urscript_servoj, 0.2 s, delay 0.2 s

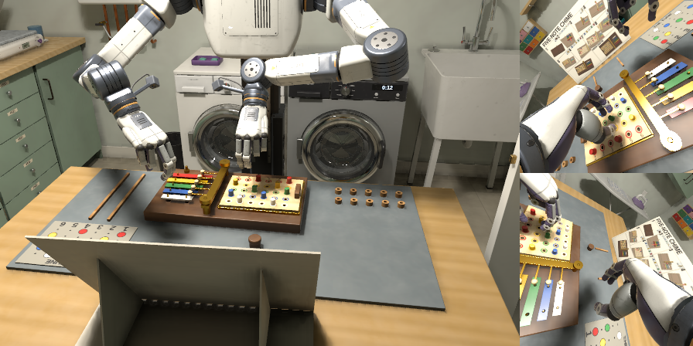R joints 40 39 -39 96 68 -71 -23, 564 -164 1018, 0 1 -100, 54 84 0, 46, tips 15 17 124, 23 78 126, 6 78 125, -10 40 66, -21 39 59. L joints 71 25 -106 123 25 -89 106, 419 20 976, 1 0 -100, -100 3 -1, 24, tips 15 -28 124, 24 -67 126, 6 -66 126, -10 -40 66, -21 -39 60. Torso joints 842. Base. Camera 1418 181 1490, -87 -11 -48, -12 99 -2
servoj([0.6948, 0.6740, -0.6830, 1.6794, 1.1820, -1.2306, -0.3972]) # right
rq_move(133) # right
set_thumb([0.015, 0.017, 0.124]) # right
set_index([0.023, 0.078, 0.126]) # right
set_middle([0.006, 0.078, 0.125]) # right
set_ring([-0.010, 0.040, 0.066]) # right
set_little([-0.021, 0.039, 0.059]) # right
servoj([1.2416, 0.4298, -1.8572, 2.1467, 0.4389, -1.5535, 1.8418]) # left
rq_move(192) # left
set_thumb([0.015, -0.028, 0.124]) # left
set_index([0.024, -0.067, 0.126]) # left
set_middle([0.006, -0.066, 0.126]) # left
set_ring([-0.010, -0.040, 0.066]) # left
set_little([-0.021, -0.039, 0.060]) # left
set_torso([0.842])
set_base([0.000, 0.000, 0.0000])

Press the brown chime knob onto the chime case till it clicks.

servoj([0.7458, 0.5243, -0.7577, 1.5892, 1.0745, -1.2106, -0.3404]) # right
rq_move(132) # right
set_ring([-0.010, 0.040, 0.067]) # right
servoj([1.3165, 0.6896, -1.8927, 2.2680, 0.4401, -1.4285, 1.7654]) # left
set_middle([0.006, -0.067, 0.126]) # left
set_ring([-0.010, -0.040, 0.065]) # left
set_little([-0.021, -0.039, 0.059]) # left
set_torso([0.843])
set_base([0.000, 0.000, -0.0005])
